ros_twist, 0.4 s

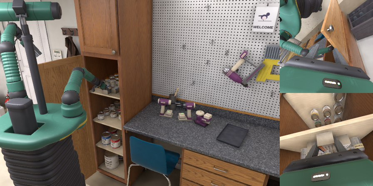R 807 -151 1191, 69 -23 -69, 32 95 0, 55. L 427 259 1635, 17 -54 -82, 95 30 1, 57. Base. Camera -1032 -892 1989, 90 20 -39, 21 -98 -2

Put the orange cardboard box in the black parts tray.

right_twist: {linear: {x: -0.038, y: 0.012, z: 0.003}, angular: {x: 0.00, y: 0.00, z: 0.00}}
right_gripper: {position: 0.050}
left_twist: {linear: {x: 0.000, y: 0.000, z: 0.000}, angular: {x: 0.00, y: 0.00, z: 0.00}}
left_gripper: {position: 0.057}
cmd_vel: {linear: {x: 0.000, y: 0.000}, angular: {z: 0.000}}
